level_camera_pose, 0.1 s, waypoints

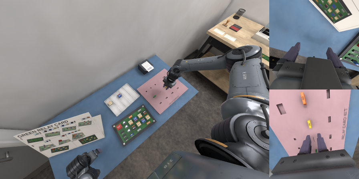R 287 798 410, 0 100 0, 63 0 -78, 24. L -268 778 -124, 0 100 0, 68 0 74, 94. Base. Camera 1738, 0 90 43, 100 0 0
R572700352500600500563500422024 L433694219500600500568500574094 B500500500

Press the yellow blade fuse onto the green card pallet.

R577703359500600500563500423024
